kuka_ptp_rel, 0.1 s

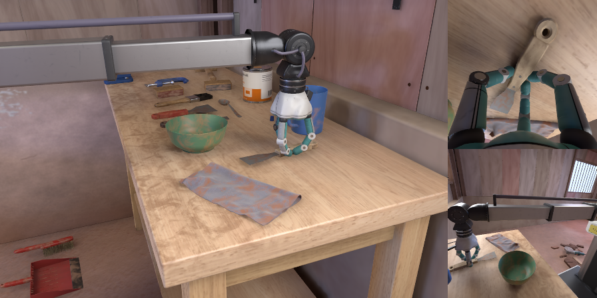R joints 9 261 261 1 -90 77, 1000 -141 14, 0 1 -100, 7 -100 -1, 21, tips 0 -24 146, 11 12 142, -9 12 142. Torso joints 659. Camera 575 -876 378, 30 87 -39, 94 -34 -3

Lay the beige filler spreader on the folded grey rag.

PTP_REL {A1 0.02, A2 -0.5, A3 -0.5, A4 0.22, A5 -0.03, A6 0.00}
GRIP(6.4)
SET_torso({t1 7.8})
